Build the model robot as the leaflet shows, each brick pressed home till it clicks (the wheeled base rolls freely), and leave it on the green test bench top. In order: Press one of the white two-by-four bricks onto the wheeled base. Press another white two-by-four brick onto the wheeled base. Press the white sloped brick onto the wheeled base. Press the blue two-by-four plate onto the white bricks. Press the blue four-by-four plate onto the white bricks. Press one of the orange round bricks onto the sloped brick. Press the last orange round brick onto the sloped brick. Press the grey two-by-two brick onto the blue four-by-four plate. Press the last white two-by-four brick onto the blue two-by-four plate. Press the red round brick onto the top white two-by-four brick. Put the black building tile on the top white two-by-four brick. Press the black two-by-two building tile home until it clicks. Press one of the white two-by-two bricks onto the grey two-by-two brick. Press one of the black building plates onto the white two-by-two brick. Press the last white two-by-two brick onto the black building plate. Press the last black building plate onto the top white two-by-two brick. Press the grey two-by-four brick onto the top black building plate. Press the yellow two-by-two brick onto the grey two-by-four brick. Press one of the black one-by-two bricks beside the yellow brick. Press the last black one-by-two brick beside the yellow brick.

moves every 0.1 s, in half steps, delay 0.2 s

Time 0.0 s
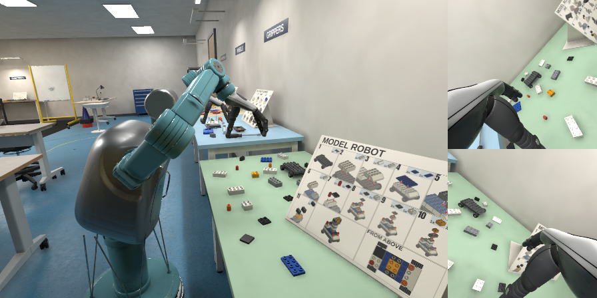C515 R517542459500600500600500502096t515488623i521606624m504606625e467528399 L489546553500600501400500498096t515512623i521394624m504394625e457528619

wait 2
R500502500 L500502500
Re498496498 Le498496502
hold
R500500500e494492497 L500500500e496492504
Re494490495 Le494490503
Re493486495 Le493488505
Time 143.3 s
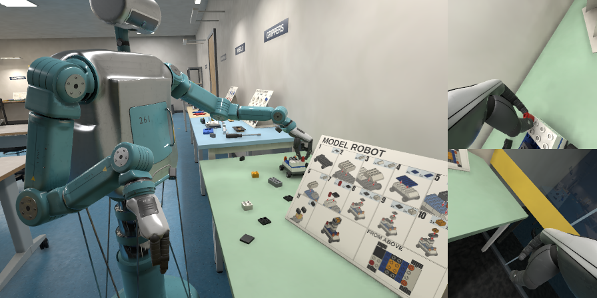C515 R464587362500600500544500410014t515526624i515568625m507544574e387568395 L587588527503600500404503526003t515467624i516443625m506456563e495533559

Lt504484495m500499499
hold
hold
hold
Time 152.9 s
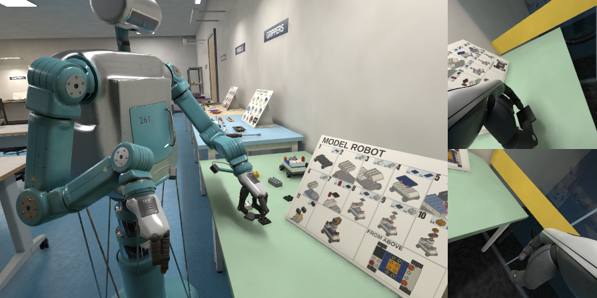C515 R464587362500600500544500410014t515526624i515568625m507544574e387568395 L520600431492599489429502570018t517479607i518437609m507456564e488556524

L540490601507516494500
L540494601507516494500
L540496601507516494500
L536496594505516495500
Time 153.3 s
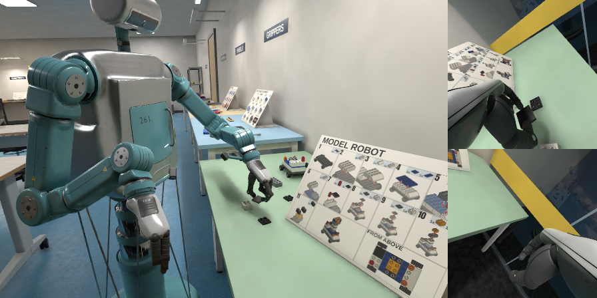C515 R464587362500600500544500410014t515526624i515568625m507544574e387568395 L528598453496600495439502579018t517479607i518437609m506455563e491549543

L534498584505514495500
L528500571505512497500
L522500554505508497500
L515500535
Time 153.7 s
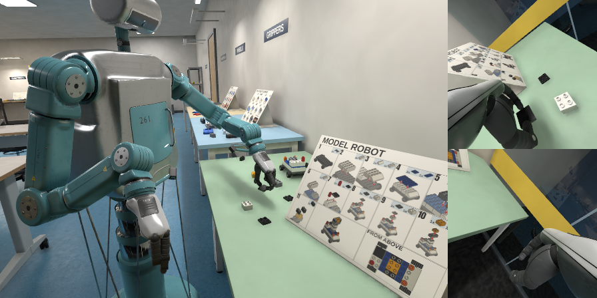C515 R464587362500600500544500410014t515526624i515568625m507544574e387568395 L536598473499600499448501585018t517479607i518437609m506455563e491540557

L506500515502502500500
hold
L500500500
Lt498496497
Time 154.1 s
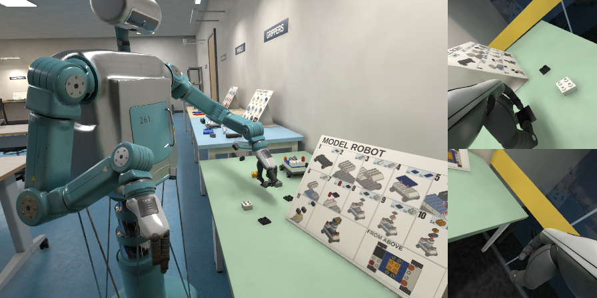C515 R464587362500600500544500410014t515526624i515568625m507544574e387568395 L537598476500600500449500586018t517479607i518437609m506455563e491538560

B500503498
B499512494
B499524487
B498537480
B498547475
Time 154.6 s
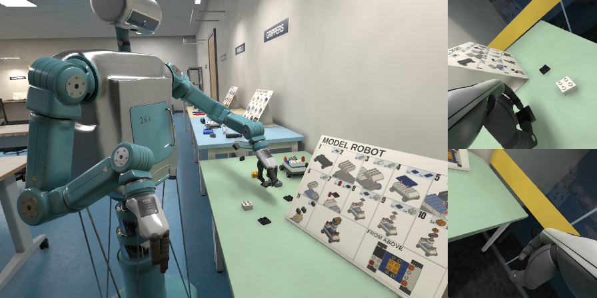C515 R463587364500600500543500410014t515526624i515568625m507544574e387568400 L538598477500600501450500587018t516479607i518437609m506455563e495538563

B498554471
B498559468
B498561466
B498560467
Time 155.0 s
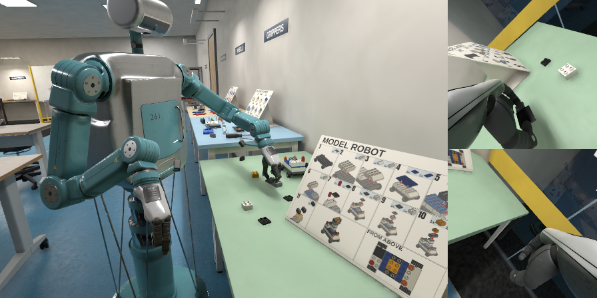C515 R461587381500600500535500406014t515526624i515568625m507544574e388568425 L545598488500600500458500591018t516479607i518437609m506455563e510538577

B498556469
B498550473
B498541478
B498530483
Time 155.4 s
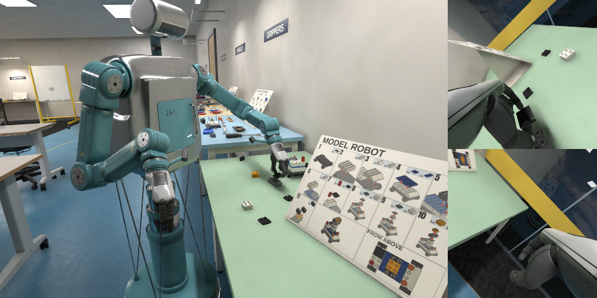C515 R461587404500600500525500403014t515526624i515568625m507544574e392568452 L556598500500600500468500595018t516479607i518437609m506455563e528538592

B499518489
hold
hold
hold
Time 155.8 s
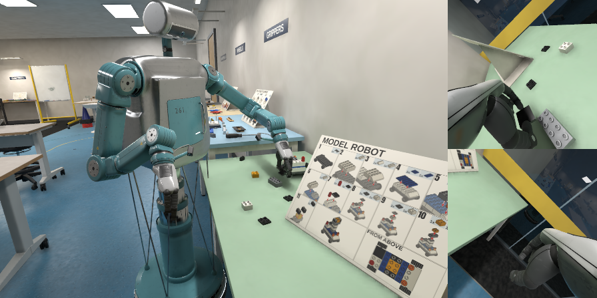C515 R461587411500600500521500402014t515526624i515568625m507544574e394568461 L560598504500600500471500596018t516479607i518437609m506455563e535538596

hold
hold
hold
hold
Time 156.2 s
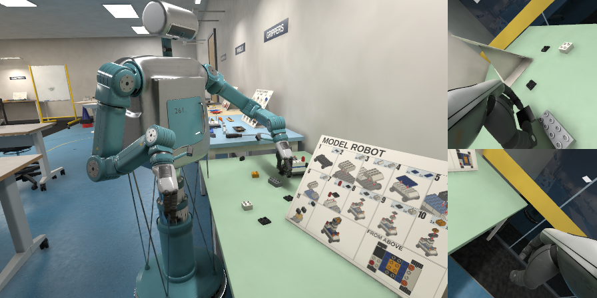C515 R461587410500600500521500402014t515526624i515568625m507544574e394568461 L560598504500600500471500596018t516479607i518437609m506455563e535538596

L502480504499502503500
L506460508499506507500
L516448517500508509500
L524450528498508510500
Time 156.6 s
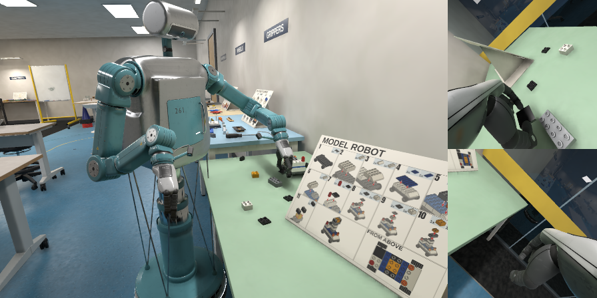C515 R461587410500600500521500402014t515526624i515568625m507544574e394568461 L560594504498600500473500596018t516479607i518437609m506455563e536536597

L533462546497508511500
L543478559498510513500
L551488566498510513500
L553500569498510513500
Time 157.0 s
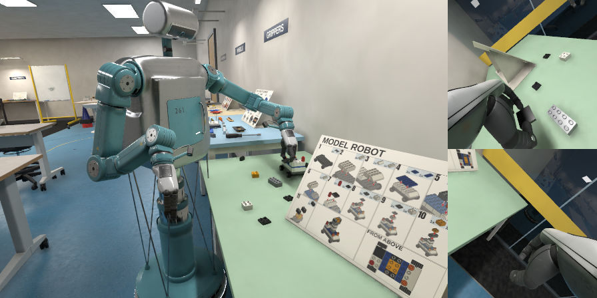C515 R461587410500600500521500402014t515526624i515568625m507544574e394568461 L567585514490599499480499598018t516479607i518437609m506455563e538528602

L546508561498510513500
L533514546498508510500
L518522525498504505500
L507524510499502503500
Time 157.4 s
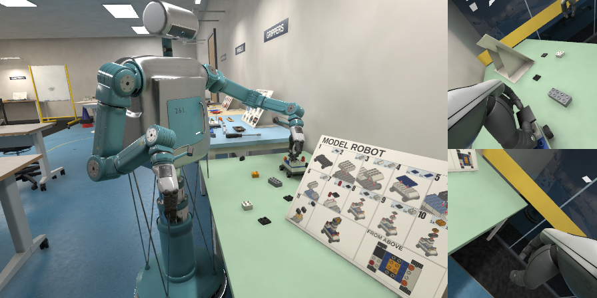C515 R461587410500600500521500402014t515526624i515568625m507544574e394568461 L576586526481598498486500599018t516479607i518437609m506455563e538526604

L502516504
hold
hold
hold
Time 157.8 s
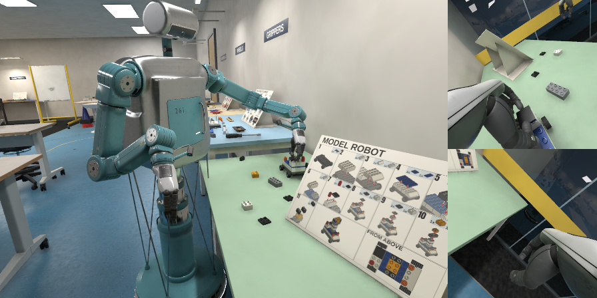C515 R461587410500600500521500402014t515526624i515568625m507544574e394568461 L577590528480598497487500599018t516479607i518437609m506455563e537528603

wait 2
L501502497502500504500
L503504496501498506500
L503506496
L501506497499498503500
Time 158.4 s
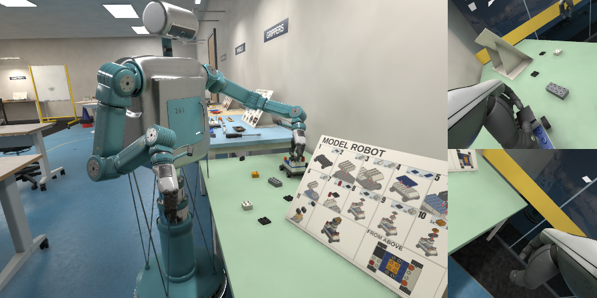C515 R461587410500600500521500402014t515526624i515568625m507544574e394568461 L577590527478597498487499599018t516479607i518437609m506455563e538529602

L500506500
L500506500
Lt498496497i502509497
L500504500
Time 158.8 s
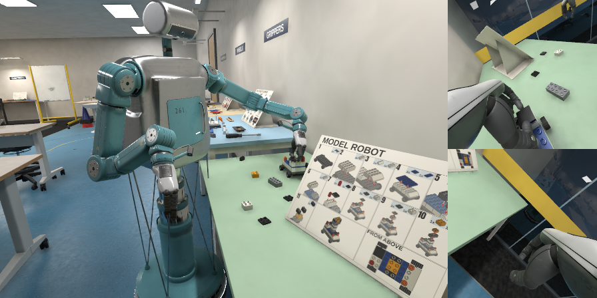C515 R461587410500600500521500402014t515526624i515568625m507544574e394568461 L577592527477597497486500599018t516479607i518437609m506455563e538529601

L500504500
L500506500
hold
hold
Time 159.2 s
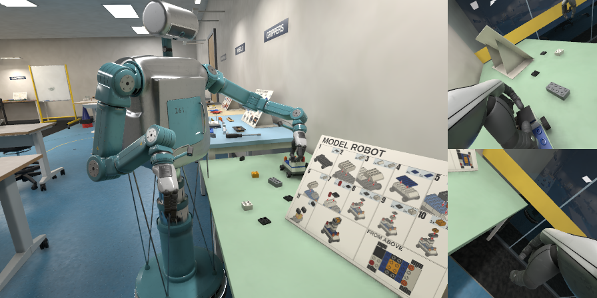C515 R461587410500600500521500402014t515526624i515568625m507544574e394568461 L577592527477597497486500599018t515478607i518437609m506455563e538530601

L500500500t498497499i500507497
L498498501t499499499i500502499
Lt500501500i500499500
Lt500502500
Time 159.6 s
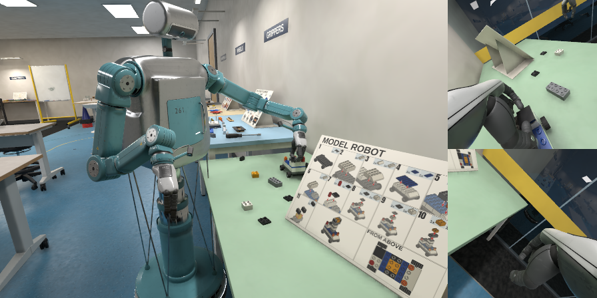C515 R461587410500600500521500402014t515526624i515568625m507544574e394568461 L577592527477597497486499599018t515478607i518437609m506455563e538529601

L500492500t500503500i500498500
L499488503t499505500i499491499m500501504
L499490516t500507502i499488499m500502507
L497498533t501503501i499491499m500502508
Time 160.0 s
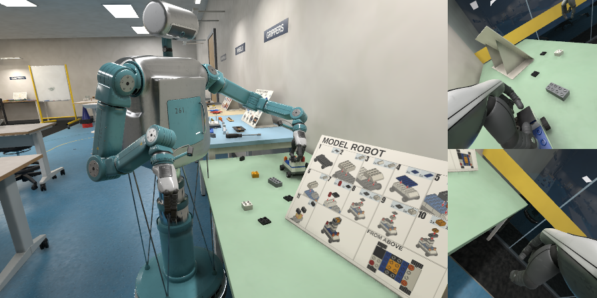C515 R461587410500600500521500402014t515526624i515568625m507544574e394568461 L577590527477597497486500599023t515482607i518433609m506455564e538529602

L496502536t501500499i499496499m500500506
L497502529t501497498m500500504
L499500516
hold
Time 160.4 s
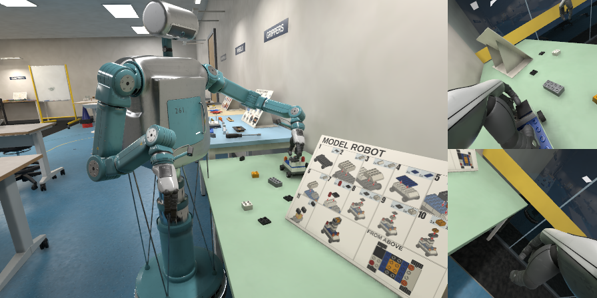C515 R461587410500600500521500402014t515526624i515568625m507544574e394568461 L576590534477597497486500599029t516484607i516424608m506457573e536527606

Lt500499500
hold
L500502500
L500506500m500500501
L500512500
L500514500
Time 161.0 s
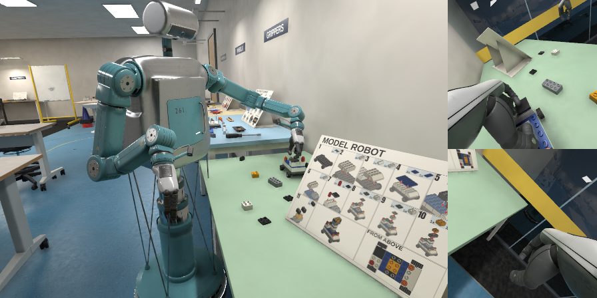C515 R461587410500600500521500402014t515526624i515568625m507544574e394568461 L576590535477597497486500599027t516482607i516424608m506457574e536527607

L498514501
L498516501
L498516501
L498516501i499498502
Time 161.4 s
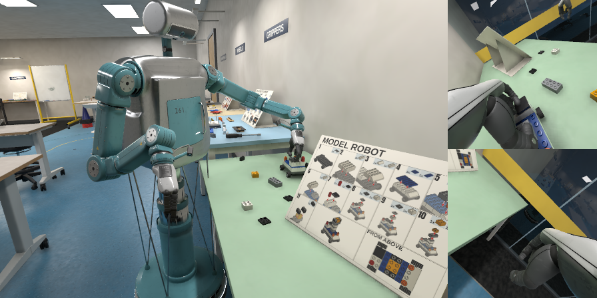C515 R461587410500600500521500402014t515526624i515568625m507544574e394568461 L576592534477597496486500599026t516482607i517426606m506457574e536528606

L496518502i499497503
L497520504
Li498496504
L497522504
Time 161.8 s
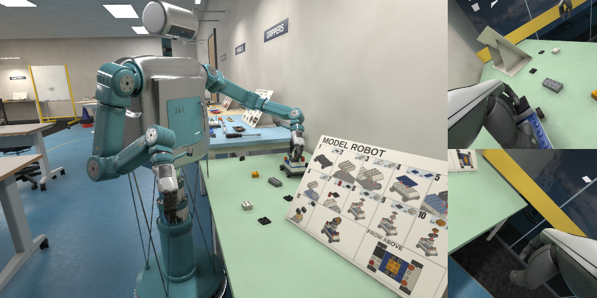C515 R461587410500600500521500402014t515526624i515568625m507544574e394568461 L576593534477597496486501599026t516482606i517426605m506457574e536528606

Li498495504
Li498495505
hold
Li498494505
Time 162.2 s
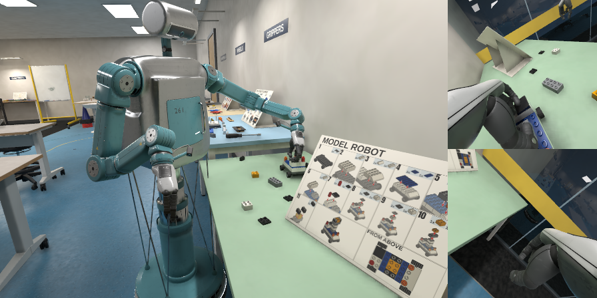C515 R461587410500600500521500402014t515526624i515568625m507544574e394568461 L576593534477597496486501599025t516482606i517426606m506457574e536529606

hold
L497524506i498493505
L497526506
L497528506
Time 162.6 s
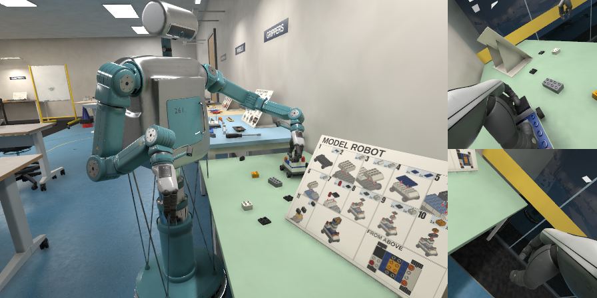C515 R461587410500600500521500402014t515526624i515568625m507544574e394568461 L576593534478597495486502599025t516482606i517426606m506457574e536529606

Li497492506
L498530508
Lt500501500i497492506
hold
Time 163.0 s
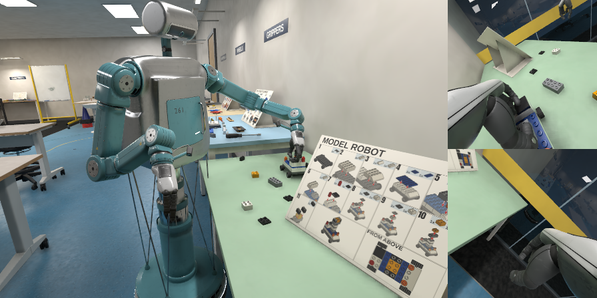C515 R461587410500600500521500402014t515526624i515568625m507544574e394568461 L576593533478597495486502599025t516481606i517425607m506457574e536529606

Li497491506
Lt501502501
Li497490506
hold
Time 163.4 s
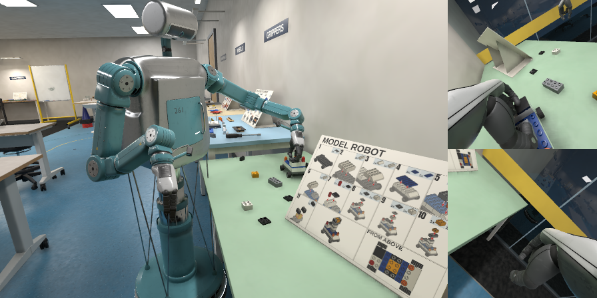C515 R461587410500600500521500402014t515526624i515568625m507544574e394568461 L576593533478597495486502599025t516481606i516425607m506457574e535529606

hold
hold
Li497490505
hold
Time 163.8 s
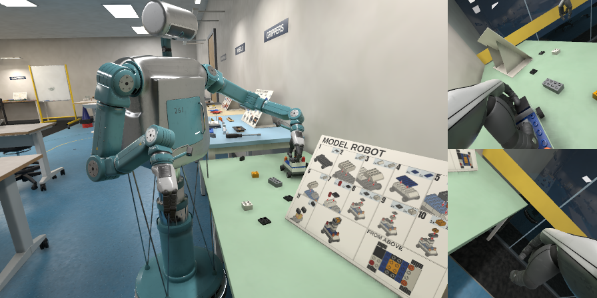C515 R461587410500600500521500402014t515526624i515568625m507544574e394568461 L576593533478597494486502599026t517482607i516425607m506457574e535529606

Lt499501500
Lt499500500i497492506
Lt499499500
Li497494506
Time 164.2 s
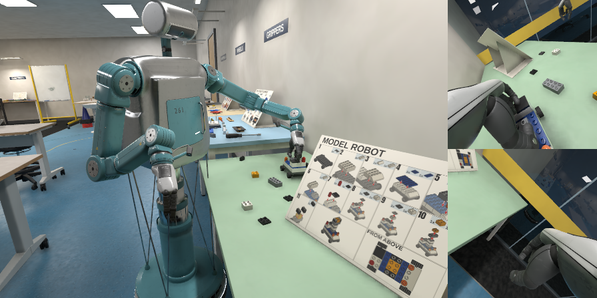C515 R461587410500600500521500402014t515526624i515568625m507544574e394568461 L576593533478597494486503599029t517483607i516422607m506457574e535529606

L498526508
L498520508t500499499
L498516508t500499499i498495505
L499514507i498496505
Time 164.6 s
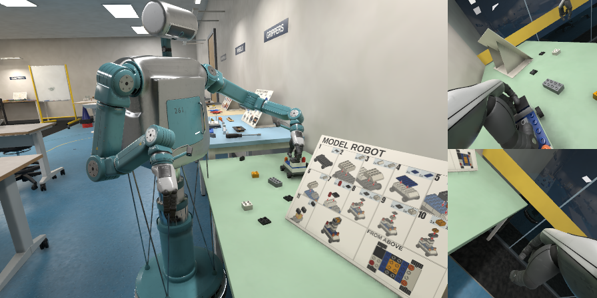C515 R461587410500600500521500402014t515526624i515568625m507544574e394568461 L576592533478597494486503599028t516482607i516422608m506457574e535528606

L498514505
L498514505i499498503
L498504505t500501500i499499502
L498488505i499499501
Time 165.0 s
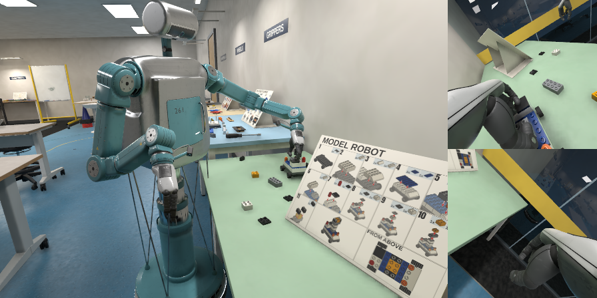C515 R461587410500600500521500402014t515526624i515568625m507544574e394568461 L576591534478597495486502599028t516481606i515421611m506457574e535528607

L499474503i499500500
L500464500i501503497
L499476498i501504496
hold
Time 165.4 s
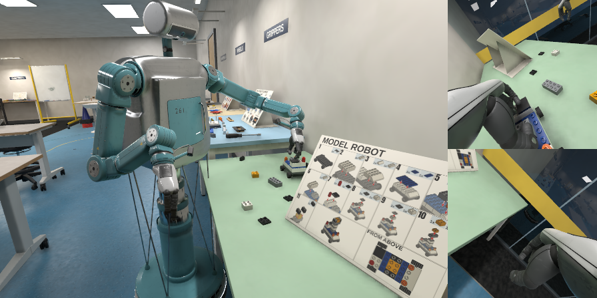C515 R461587410500600500521500402014t515526624i515568625m507544574e394568461 L576588535477597497486500599029t516482606i515420611m506457574e536525608

hold
hold
Lt500500501i500499501
Lt501504507i500494509m499499509
Lt501512515i502483516m498489531
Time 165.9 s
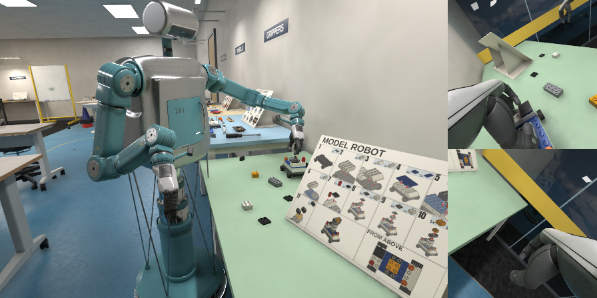C515 R461587410500600500521500402014t515526624i515568625m507544574e394568461 L576586534477597497486500599027t516482606i516424608m506457574e536525608

Lt500522516i503476514m499460547
Lt498524509i505482507m500447539
Lt500516502i506489500m502455517
Lt499507499i505496499m502472502
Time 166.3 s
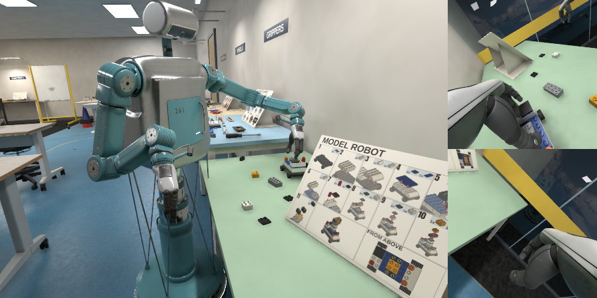C515 R461587410500600500521500402014t515526624i515568625m507544574e394568461 L576586534477597497486500599078t517504624i519398625m505423623e536525608

Lt499504499m501486499
hold
hold
hold
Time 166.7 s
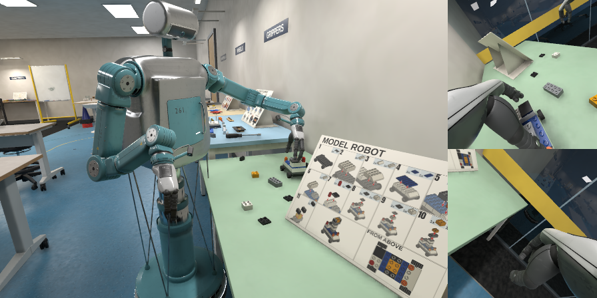C515 R461587410500600500521500402014t515526624i515568625m507544574e394568461 L576586534477597497486500599096t515513623i524398625m506394625e536525608

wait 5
L508484502502488499500t500490501i500503500m500506500
L519470506504476498500t500484501i500509500m500512500
L530470509505470497500t500485501i500508499m500513500
L540480511505466497500t500487500i500505498m500513500
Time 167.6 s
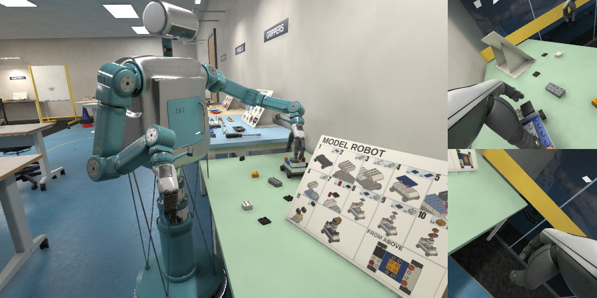C515 R461587410500600500521500402014t515526624i515568625m507544574e394568461 L578583535478597497478498597087t515503624i523403627m506400625e536523610

L545488512505466497500t500487500i500507499m500512500
L546492514507466496500t500494500i500511500m500512500
L546494514507466496500t500495500i500511500m500505500
L546498514506466494500t500497500i500505500m500505500
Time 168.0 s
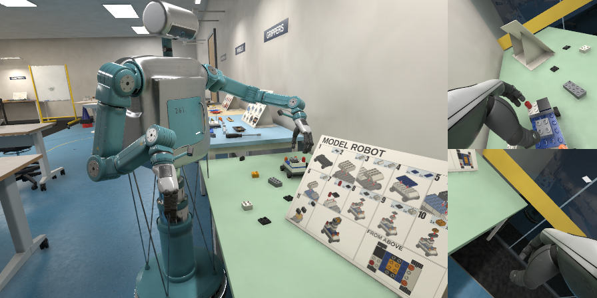C515 R461587410500600500521500402014t515526624i515568625m507544574e394568461 L587579538480598496454494589059t515488624i523414625m506416625e536520611

L546504514506466494500t500499500i501500500m500501500
L545508512506466494500t500495500i500502500m500503500
L542514511505466493500t500499500i500501500m500501500
L540522511505466493500t500495500i500504500m500503500
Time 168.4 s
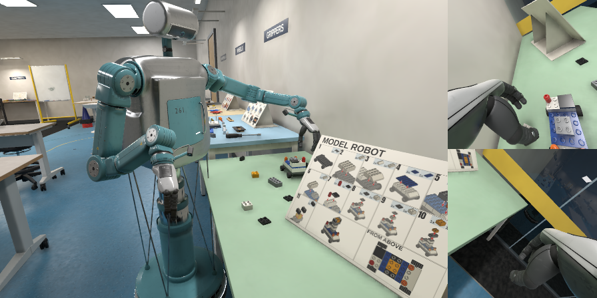C515 R461587410500600500521500402014t515526624i515568625m507544574e394568461 L597580541485599496433492574052t515486624i524419625m506420625e537520610

L534530509505466493500t500501500i500501500m500501500
L529536507505466493500m500499500
L521544505505466493500m500499500
L514548504504466491500e500518487
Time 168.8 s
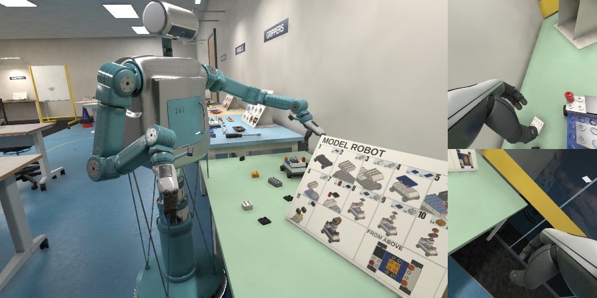C515 R461587410500600500521500402014t515526624i515568625m507544574e394568461 L605586543490599497416494554048t515484624i524422625m506422625e538523607

L509548504506466490500e497522486
L505544502506468490500
L502540499502474492500
L500532500502480495500
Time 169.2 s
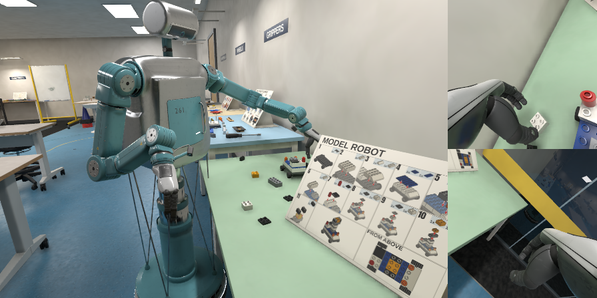C515 R461587410500600500521500402014t515526624i515568625m507544574e394568461 L608596544497600499405497531049t515485624i524421625m506421625e537528603

L500518500
L500508500
hold
hold
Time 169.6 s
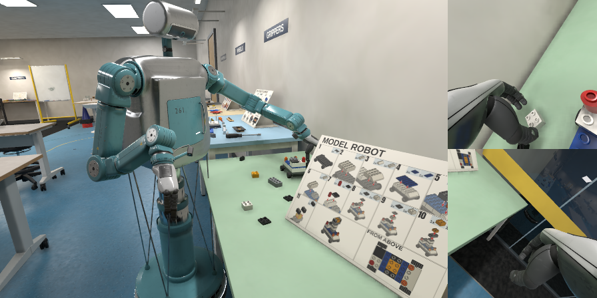C515 R461587410500600500521500402014t515526624i515568625m507544574e394568461 L608600544499600500403500523049t515485624i524421625m506421625e536532601

L500512500502500499500t500497500i500503500m500503500
L497526499t500495500i500505500m500505500
L497530499t500495500i500505500
L500526500t500496500i500505500m500505500
